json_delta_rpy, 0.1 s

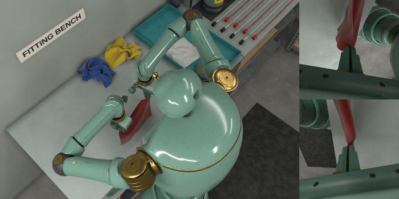R 369 -117 1016, -11 2 -99, 98 16 -11, 2. L 336 85 1015, -11 -5 -99, -98 -17 12, 3. Base. Camera -143 450 2330, 33 -37 -87, -74 -67 1

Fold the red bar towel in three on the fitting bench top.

{"right": {"position": {"x": -16.1, "y": 0.0, "z": 0.3}, "rotation": {"roll": -0.1, "pitch": 0.5, "yaw": -2.4}, "grip": 0.04}, "left": {"position": {"x": -7.9, "y": 1.8, "z": -0.3}, "rotation": {"roll": -0.2, "pitch": 1.0, "yaw": -2.6}, "grip": 0.04}}
